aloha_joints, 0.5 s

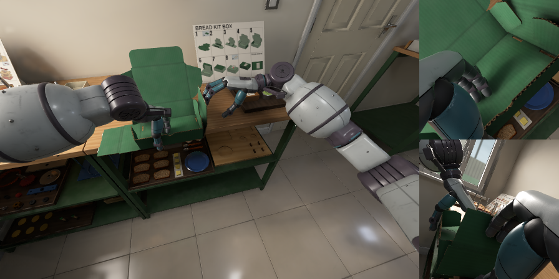R joints 71 47 -30 95 120 -63 -48, 732 -164 951, -1 63 -78, 29 75 60, 70, tips 21 13 153, 30 103 154, 6 105 154. L joints 111 44 -85 118 53 -75 63, 691 59 877, -8 2 -100, -97 24 8, 75, tips 21 -10 153, 30 -105 155, 5 -106 154. Torso joints 370. Base. Camera 232 -19 1320, 67 -16 -73, -23 -97 0
[1.934, 0.769, -1.490, 2.064, 0.931, -1.312, 1.103, 0.63, 0.021, -0.010, 0.153, 0.030, -0.105, 0.155, 0.005, -0.106, 0.154, 1.243, 0.817, -0.522, 1.660, 2.087, -1.106, -0.846, 0.59, 0.021, 0.013, 0.153, 0.030, 0.103, 0.154, 0.006, 0.105, 0.154, 0.370, 0.000, 0.000, 0.000]

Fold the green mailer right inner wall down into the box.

[1.930, 0.760, -1.499, 2.043, 0.960, -1.319, 1.085, 0.61, 0.021, -0.011, 0.153, 0.030, -0.100, 0.155, 0.006, -0.108, 0.155, 1.406, 0.712, -0.618, 1.578, 1.994, -1.279, -0.953, 0.60, 0.021, 0.013, 0.153, 0.030, 0.104, 0.154, 0.006, 0.104, 0.154, 0.369, 0.000, 0.000, 0.000]
